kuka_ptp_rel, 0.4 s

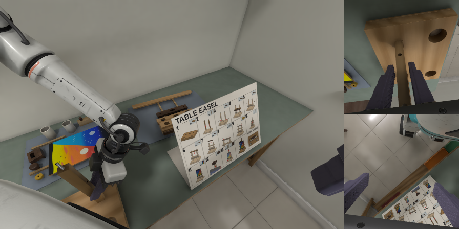R joints 116 42 -61 121 -45 115 -85, 252 -171 1222, 0 0 -100, 0 100 0, 128. L joints -65 142 33 131 -76 74 35, 199 305 893, -44 37 -82, -64 -77 0, 28. Torso joints 398. Base. Head 20 45. Camera 146 28 1370, 67 24 -71, 34 -94 0

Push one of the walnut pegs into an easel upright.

R: PTP_REL {A1 -0.03, A2 0.10, A3 0.04, A4 0.05, A5 0.01, A6 0.01, A7 -0.03}
L: PTP_REL {A1 2.03, A2 0.64, A3 1.81, A4 -0.55, A5 3.35, A6 1.76, A7 -1.10}
